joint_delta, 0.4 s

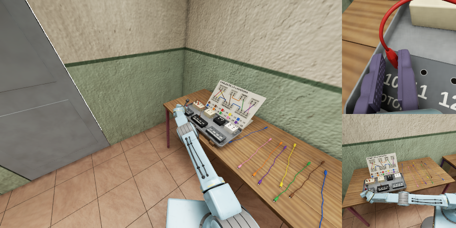R joints -20 86 -24 33 117 -37 122, 916 90 85, 85 -43 -29, -45 -89 -1, 16. Torso joints 582. Base. Camera 25 190 739, 76 5 -65, 6 -100 0

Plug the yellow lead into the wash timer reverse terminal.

R433434426659448547610500 T499 B500500500
